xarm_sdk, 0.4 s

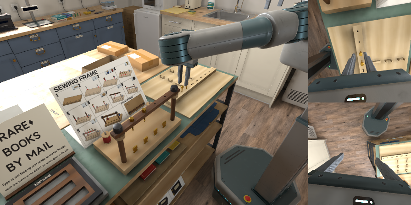R 438 -279 430, 0 0 -100, 0 100 0, 128. L 437 399 106, -1 0 -100, 96 29 -1, 32. Base. Camera -259 1015 679, 67 -41 -62, -53 -85 -2
right.set_servo_cartesian([438.2, -278.9, 430.2, -179.9, -0.1, 180.0])
right.set_gripper_position(850)
left.set_servo_cartesian([437.0, 398.7, 106.4, -179.6, -0.3, 107.0])
left.set_gripper_position(213)
base.move(0.0, 0.0, 0.0)

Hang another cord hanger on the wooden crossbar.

right.set_servo_cartesian([437.4, -278.9, 430.3, -179.9, -0.1, 180.0])
left.set_servo_cartesian([438.0, 395.0, 103.7, -179.9, -0.1, 107.0])
base.move(0.2, -0.1, 0.0)
